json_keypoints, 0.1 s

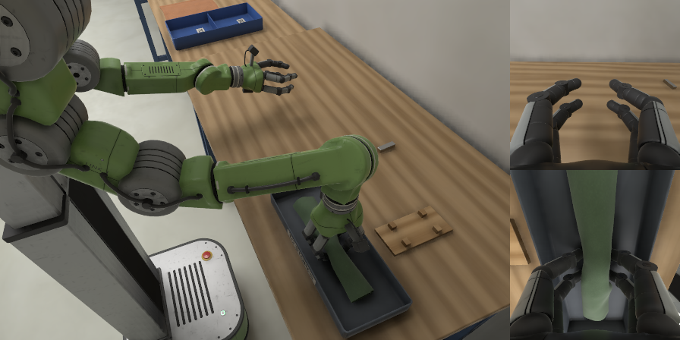R 428 -317 880, 0 1 -100, -100 -2 0, 29, tips 19 -23 148, 18 22 147, -18 23 147, -18 -23 147. L 547 188 970, 97 -1 -26, -2 -100 0, 40, tips 18 28 147, 18 -28 147, -18 -28 147, -18 28 146. Base. Camera 203 -609 1498, 18 66 -73, 94 -34 -8
{"right": {"points": [427.3, -318.1, 1000.1, 452.2, -316.8, 880.2, 402.8, -317.9, 880.1], "thumb": [18.6, -23.0, 147.5], "index": [18.4, 22.4, 147.2], "middle": [-18.4, 22.9, 147.0], "ring": [-18.4, -23.4, 147.3]}, "left": {"points": [431.2, 190.2, 1001.2, 546.7, 158.4, 970.2, 547.7, 218.5, 970.4], "thumb": [18.4, 28.2, 147.0], "index": [18.4, -28.0, 146.6], "middle": [-18.4, -27.5, 146.8], "ring": [-18.4, 27.5, 146.1]}, "base": [0.0, 0.0, 0.000]}

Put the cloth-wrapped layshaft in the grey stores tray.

{"right": {"points": [426.6, -318.0, 1000.0, 453.6, -316.6, 880.0, 399.5, -317.7, 880.0], "thumb": [17.8, -24.3, 147.6], "index": [18.4, 26.0, 147.4], "middle": [-18.4, 23.9, 147.0], "ring": [-18.4, -24.4, 147.3]}, "left": {"points": [431.1, 190.4, 1001.2, 546.6, 158.4, 970.2, 547.5, 218.7, 970.4], "thumb": [18.4, 28.3, 146.9], "index": [18.4, -28.1, 146.6], "middle": [-18.4, -27.5, 147.1], "ring": [-18.4, 27.6, 146.1]}, "base": [-0.1, -0.1, 0.000]}
